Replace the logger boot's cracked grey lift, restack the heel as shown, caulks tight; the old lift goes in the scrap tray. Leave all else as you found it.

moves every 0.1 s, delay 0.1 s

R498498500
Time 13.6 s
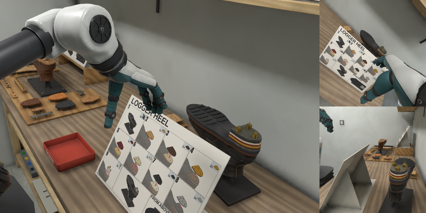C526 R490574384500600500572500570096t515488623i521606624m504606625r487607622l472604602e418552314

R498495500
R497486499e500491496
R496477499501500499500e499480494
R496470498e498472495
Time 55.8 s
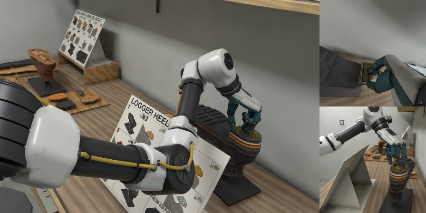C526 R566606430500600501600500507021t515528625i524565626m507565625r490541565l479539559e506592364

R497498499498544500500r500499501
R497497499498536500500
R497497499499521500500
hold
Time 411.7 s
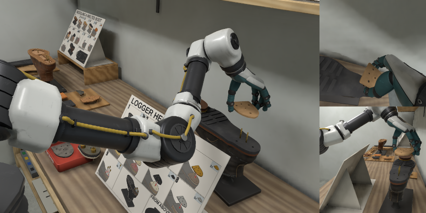C526 R570595441501600500595499530067t515509624i521592627m504590626r487606622l472604602e508584372

hold
hold
hold
hold
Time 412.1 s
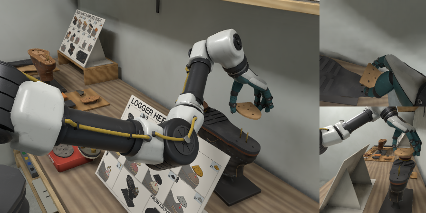C526 R570595440501600500595499530067t515509624i521592627m504590626r487606622l472604602e509584371

hold
hold
hold
hold
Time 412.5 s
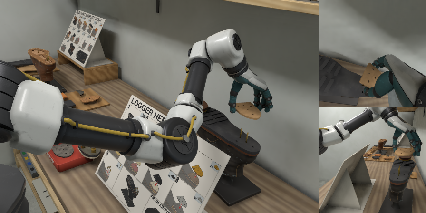C526 R570595440501600500595499530067t515509624i521592627m504590626r487606622l472604602e509583371

hold
R498500497500498499500
R498502495499496498500
R499506490499494497500
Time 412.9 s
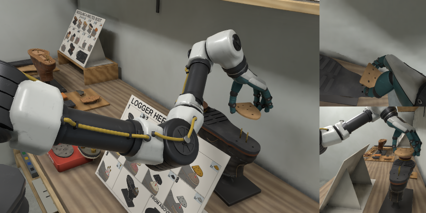C526 R570596440501600500595499532067t515509624i521592627m504590626r487606622l472604602e509584370

R498508487499491496500
R498511484498488496500
R497512484498487496500
R497513487498490496500
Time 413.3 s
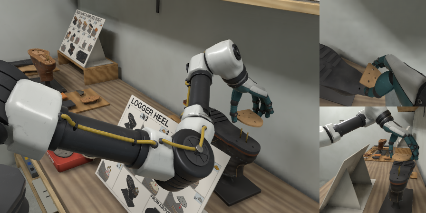C526 R570600434507600498589495544067t515509624i521592627m504590626r487606622l472604602e515583356

R497512492499493497500
R499511497499496499500
R499509499
R499507501
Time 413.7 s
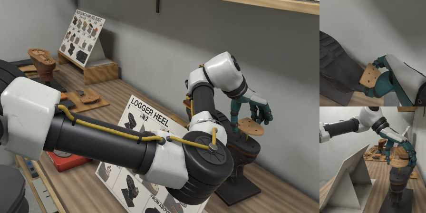C526 R570606431511599497585493552067t515509624i521592627m504590626r487606622l472604602e520577344

R499503501
R499500500
hold
hold
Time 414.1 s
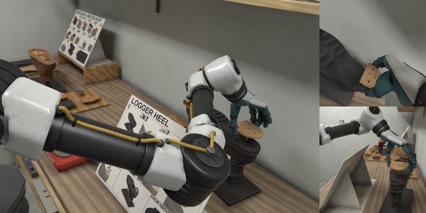C526 R570607432511599496585493552067t515509624i521592627m504590626r487606622l472604602e519579345

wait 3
R499498501
R500498501
hold
hold
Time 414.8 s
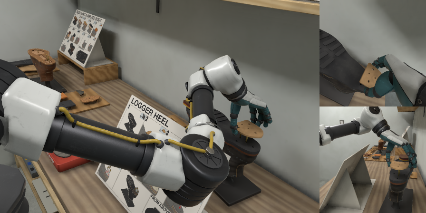C526 R570607432511599497585493552067t515509624i521592627m504590626r487606622l472604602e519579345

hold
R498499499
R498501499
R499501499
R499502498500500501500
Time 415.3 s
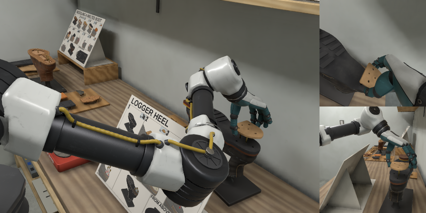C526 R570608432511599497585493552067t515509624i521592627m504590626r487606622l472604602e519580345

hold
hold
hold
R498498500
R498500500
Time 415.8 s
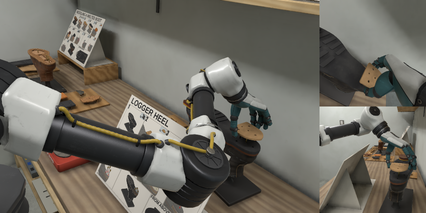C526 R570609432510599497585494552067t515509624i521592627m504590626r487606622l472604602e519579345

R499502500
R499503499
R499503499
R499502499
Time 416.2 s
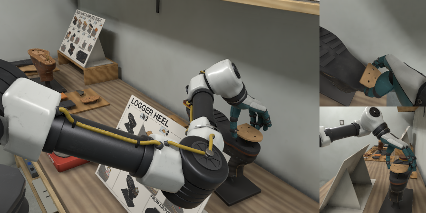C526 R570610432510599496585494552067t514509624i521592627m504590626r487606622l472604602e519580345

R499502499
hold
R498499500
hold
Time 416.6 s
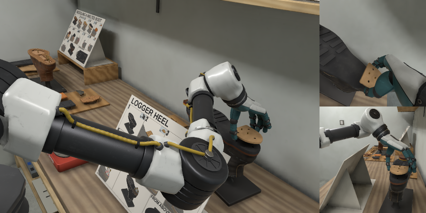C526 R570612432510599497585493552067t514509624i521592627m504590626r487606622l472604602e518580344

hold
hold
R499499499
R498501499
R498504500
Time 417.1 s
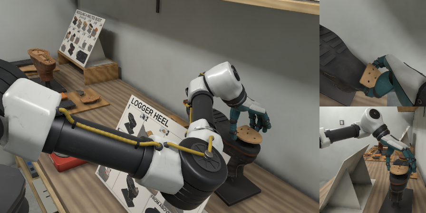C526 R570612432510599497585494552067t514509624i521592627m504590626r487606622l472604602e518581345

R498506500
R498507500
R499507499
R499505499
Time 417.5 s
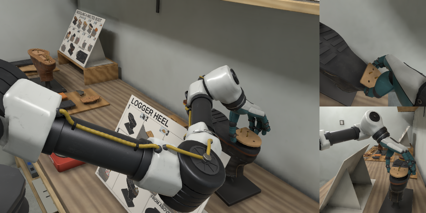C526 R570614432510599497585493552067t514509624i521592627m504590626r487606622l472604602e517583345

R499503500
R499501500
hold
Ri500497500
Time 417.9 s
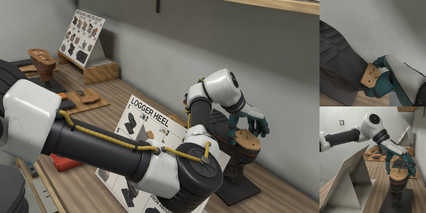C526 R570616432510599497585494552067t514509624i521592627m504590626r487606622l472604602e517584345

hold
Ri500496500
Rt500504500i500499500m500496500
Rt500501500i500501500m500500501
Rt500498500i500503500m500502500
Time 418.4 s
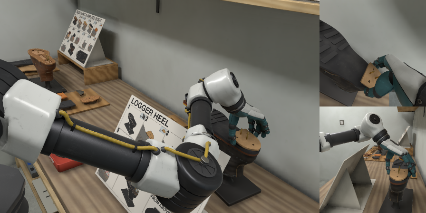C526 R570616432510599496585494552067t514508624i521591627m504590626r487606622l472604602e517584345

Rt500496500i500505501m500504500
Rt500487500i500509499m500508499
Rt501486500
Rt501492500i500502499m500504499
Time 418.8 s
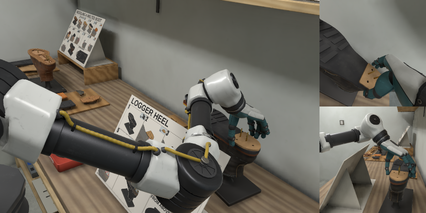C526 R570617432510599496585494552082t514500624i521598626m504596626r487606622l472604602e517584345

Ri500498500r500499500l500499501
R499495499t501502500i500498500r500496500l500497502
R499491499r500494500l500495503
R499483499r500494500
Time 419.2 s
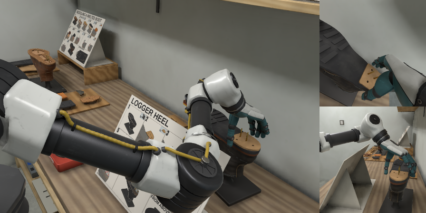C526 R570616432510599497585493552087t515496624i521598626m504598625r488604622l472602604e517584345

R498473500
R495469507500501500500
R489473518500501501500
R482482532501502502500
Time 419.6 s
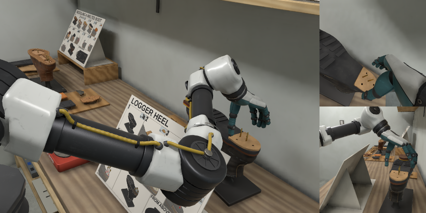C526 R570606433510599497585493552087t515496624i521598626m504598625r488599622l472599605e518581347

R476489544501502503500
R473494552501502503500
R471495555501502503500
R470494555501503503500
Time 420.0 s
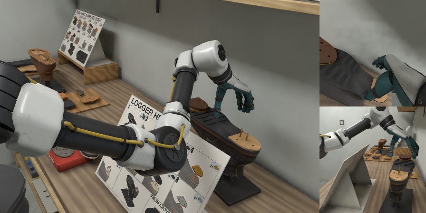C526 R560603452505600498587497549087t515496624i521598626m504598625r488599622l472599605e504590372

R470494552501503502500
R471496548501502502500
R473499545501502501500
R476502541501501501500
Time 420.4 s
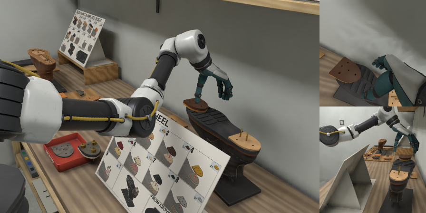C526 R549601473501600499589500546087t515496624i521598626m504598625r488599622l472599605e488583396

R479505535
R484505527
R489503517
R493501508
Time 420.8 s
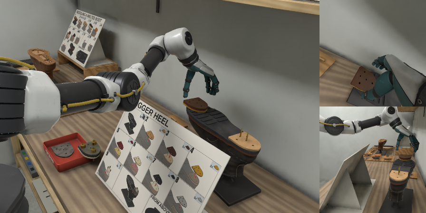C526 R541604487500600499589501546087t515496624i521598626m504598625r488599622l472599605e478571408

R497500502
hold
hold
hold
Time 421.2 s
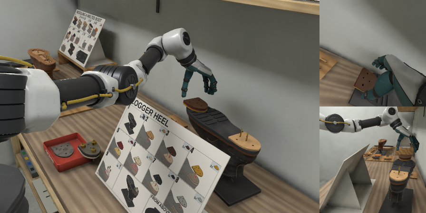C526 R540604489500600499589500546087t515496624i521598626m504598625r488599622l472599605e477568409

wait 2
R498497497
hold
R498498497
hold
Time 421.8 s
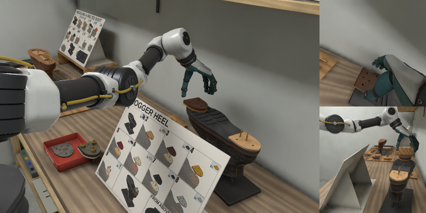C526 R540604489500600499589500546087t515496624i521598626m504598625r488599622l472599605e477569409

hold
hold
R499504498
R499511498
R499517497501500499500
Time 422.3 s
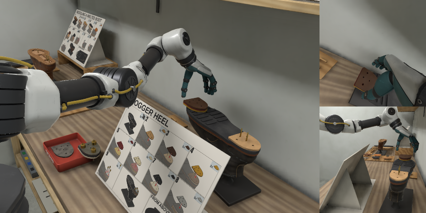C526 R540605489500600500589500546087t515496624i521598626m504598625r488599622l472599605e477569409

R499517497
R498513497
R498506498
hold
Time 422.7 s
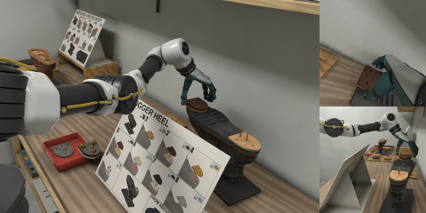C526 R540612488501600500589499546087t515496624i521598626m504598625r488599622l472599605e477573407

hold
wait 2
Rt499506500m500494500r500503500l500503498
Rt499510501i500494501
Rt499510501m500494500r500503500l500504498
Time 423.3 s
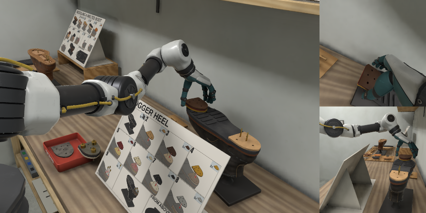C526 R540613488501600500589499546085t515497624i521598626m504597625r488600622l472599605e477574407

Rt500509500i500495501m500494500r500503500l501501500
Ri500497500m500495500
Rt500505500m500495500r500503500l500502499
R499498498t500505500i500498500m500495500r500503500
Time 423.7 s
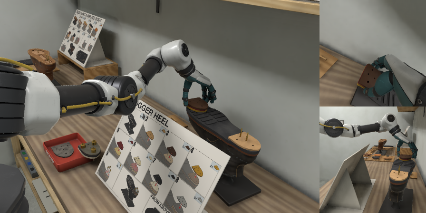C526 R540613488501600500589499546068t515508625i521591627m504590625r487604622l473602604e477574407

Rt499506499i500497500
Ri500495500
Rt498506499i500494500
Rt498507500
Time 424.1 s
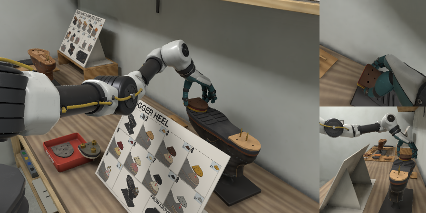C526 R540613488501600500589499546066t514508624i521590627m504589625r487607622l472604602e477574407

Ri500494500
hold
R498497498
R498495498
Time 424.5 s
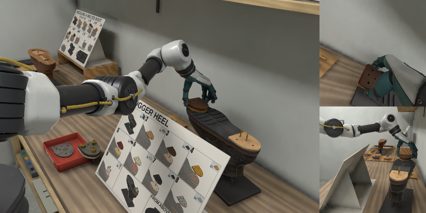C526 R540613488501600500589499546066t512507624i521588626m504589625r487607622l472604602e477574407

R498491498
R499486497
R501484493
R505485487
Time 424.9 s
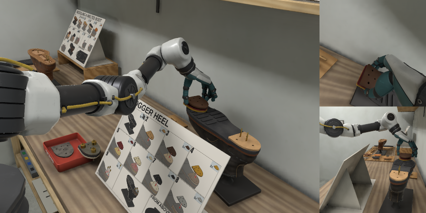C526 R540611488501600500589499546066t512507624i522588626m504588625r487607622l472604602e477573407

R509487480
R513488474
R513490472
R513491472
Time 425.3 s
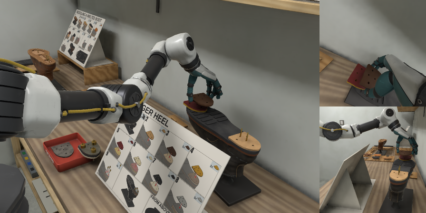C526 R544606481501600501589499546066t512507624i522588626m504588625r487607622l472604602e481579403

R510492477
R506494484
R502496491
R500497496
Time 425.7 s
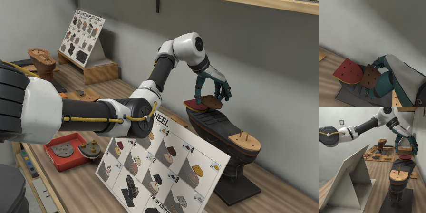C526 R549603472501600501589499546066t512507624i522588626m504588625r487607622l472604602e487584396

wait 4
R499498499
hold
hold
hold
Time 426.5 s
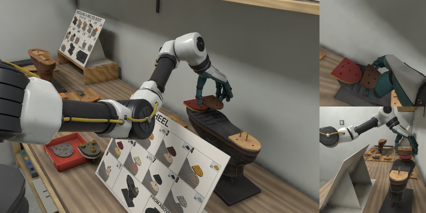C526 R549603471501600500589499546066t512507624i522588626m504588625r487607622l472604602e487584396

R501497495
R504497488
R510498477500499499500
R514498468
R518498462500499498500
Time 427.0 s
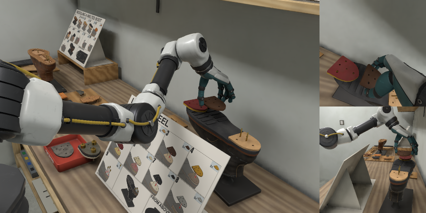C526 R552603467501600500589499546066t512507624i522588626m504588625r487607622l472604602e490586392

R520497459
R520498459499499498500
R520498460
R518498461499499499500
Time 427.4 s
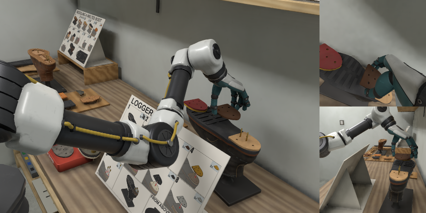C526 R560603452504600500588496547066t512507624i522588626m504588625r487607622l472604602e502590375

R518497463500499498500
R514500469
R510503475
R505506484
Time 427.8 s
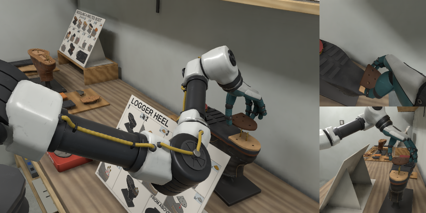C526 R568603437507600500587494548066t512507624i522588626m504588625r487607622l472604602e515584354

R503506491
R502505496
R501503497
hold
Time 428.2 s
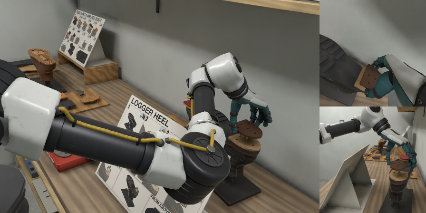C526 R570606433506600500587495548066t512507624i522588626m504588625r487607622l472604602e519578346

hold
hold
R499499500499500500500
R500500500498500500500
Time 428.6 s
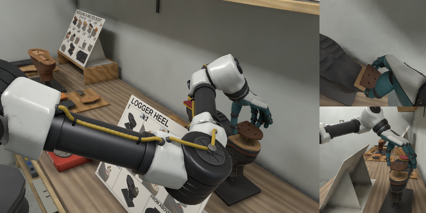C526 R570607432506600500587495548066t512507624i522588626m504588625r487607622l472604602e520578345

R500500501498500500500
R499500501498500500500
hold
hold
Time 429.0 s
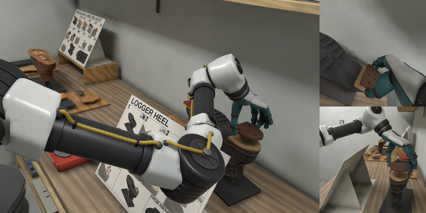C526 R571608433506600497587496548066t512507624i522588626m504588625r487607622l472604602e518581348

hold
R499499499
hold
R499501499
R499502499
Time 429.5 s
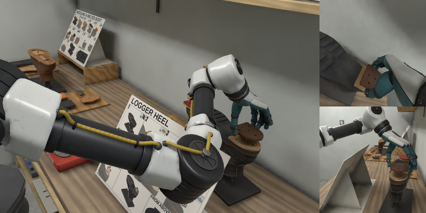C526 R571608432506600497587496548066t512507624i522588626m504588625r487607622l472604602e518581348

R499503499
R499504499
hold
R498500499
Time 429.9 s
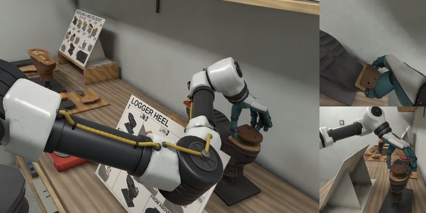C526 R571610432506600497587496548066t512507624i522588626m504588625r487607622l472604602e517582348

R498499499
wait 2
R499499499
R499501499
R499504499
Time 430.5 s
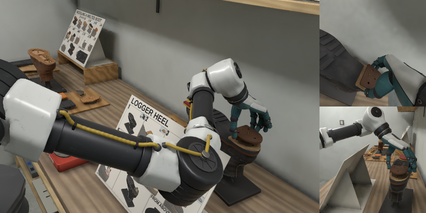C526 R571611432506600497587496548066t512507624i522588626m504588625r487607622l472604602e517582348

R498506500
R499506500
R499506499
R499504499
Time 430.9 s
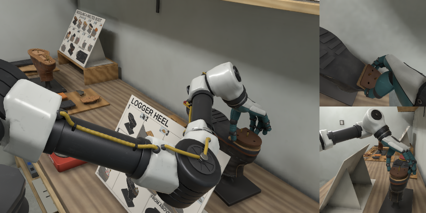C526 R571613432506600497587496548066t512507624i522588626m504588625r487607622l472604602e516584348

R498502499
hold
hold
R499499499
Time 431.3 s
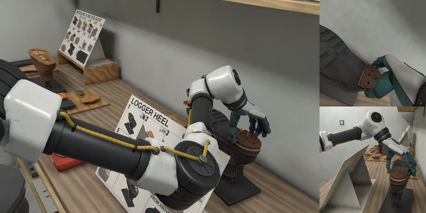C526 R571615432506600497587496548066t512507624i522588626m504588625r487607622l472604602e516584348

hold
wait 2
Rt501506500i500496500m500498500
R499497499t500502500i500499500m500499500
R498494500t500499500i500501500m500501500
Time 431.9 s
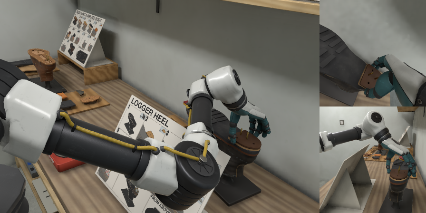C526 R571615432506600497587496548066t512507624i522588626m504588625r487607622l472604602e516584348

R498488500t500497500i500503500m500503500
R498479501t500495500i500505500m500505500
R496472503t501490500i500511500m500509500
R491474514t502492500i499507499m500507500
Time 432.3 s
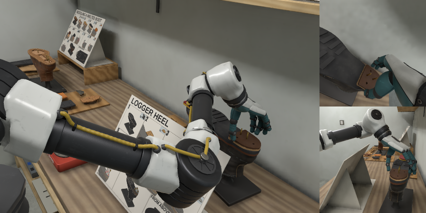C526 R571611433506600497587496548072t512504624i522591626m504591625r487607622l472604602e517583348

R484481528501501501500i499502499
R477491542501501502500t502499500i500499499r500498500l500499501
R472496551501501502500i500502498r500495500l500497502
R470498554i500504498r500493500l500495503
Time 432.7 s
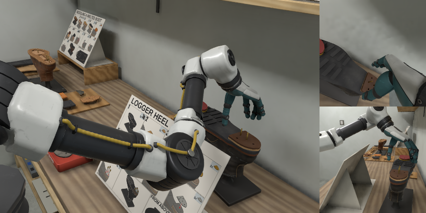C526 R565604442504600498588497547085t514496624i521594628m504598625r487606622l472604602e509588365

R470497553501500501500i500504498r500494499
R471496552501500501500i500504498
R472497549502501501500i500504498
R473500545502501501500i500504498
